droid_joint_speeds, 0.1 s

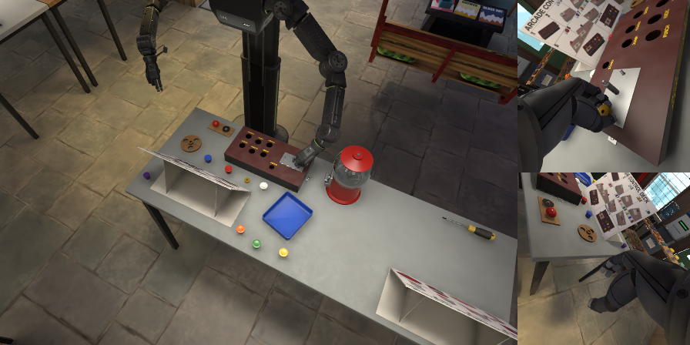R joints -13 63 -11 115 66 -45 -17, 396 -299 953, 0 0 -100, 76 65 0, 50, tips 13 8 104, 20 71 106, 5 71 105, -8 34 56, -18 33 50. L joints 9 59 -22 59 107 -51 -76, 435 504 875, -1 1 -100, -79 61 1, 15, tips 18 -27 103, 21 -53 106, 5 -56 106, -9 -36 47, -18 -35 43. Torso joints 879. Base. Camera 1252 721 2090, -47 -25 -84, -48 88 0

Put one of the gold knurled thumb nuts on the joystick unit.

[-0.02, 0.01, 0.01, 0.01, 0.01, 0.02, 0.00, 0.38, 0.000, 0.000, 0.000, 0.000, 0.000, 0.000, 0.000, 0.000, 0.000, 0.000, 0.000, 0.000, 0.000, 0.000, 0.000, -0.35, 0.11, 0.16, 0.40, 0.08, 0.38, 0.45, 0.98, 0.019, 0.035, 0.006, 0.001, -0.032, 0.006, 0.000, -0.037, 0.007, 0.000, 0.000, 0.000, 0.000, 0.000, 0.000, 0.000, 0.000, 0.000, 0.00]
